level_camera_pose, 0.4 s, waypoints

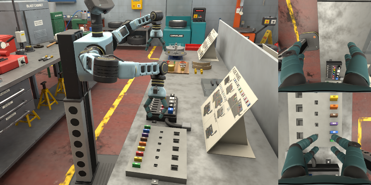R 72 512 901, -8 91 -41, -98 0 19, 33, tips 19 -25 131, 19 24 131, -19 25 131, -19 -25 131. L 116 345 1553, 0 100 0, 98 0 -19, 112, tips 19 66 131, 19 -66 131, -19 -66 131, -19 66 131. Base. Camera 1473, 0 40 92, 100 1 0
R518628475492591459402500519033t500500500i500500500m500500500r500500500 L529586638500600500598500481112t500500500i500500500m500500500r500500500 B500500500

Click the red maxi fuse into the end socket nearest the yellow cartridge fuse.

R504630437491590458402499519034t500501500i500501500
